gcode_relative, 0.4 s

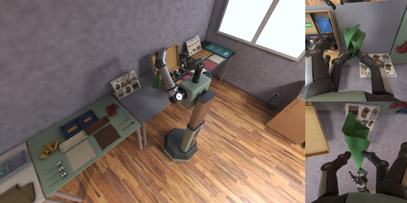R 452 -74 300, 91 40 -14, -40 92 0, 25, tips 0 -22 145, 23 102 129, 0 21 147, -23 103 129. L 592 11 503, 0 0 -100, 9 100 0, 0, tips 0 7 144, 23 -77 145, 0 -6 148, -23 -78 145. Base. Camera -487 985 1618, 50 -41 -76, -64 -77 -1

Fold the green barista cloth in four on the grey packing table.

T1 G91 G1 X-0.1 Y7.4 Z0.5 A0.1 B0.3 C-3.7 S24.3
T1 M100 (middle) 0.0 -0.9 0.0
T2 G91 G1 X1.5 Y-3.3 Z-0.3 A0.2 B0.1 C16.4 S0.0
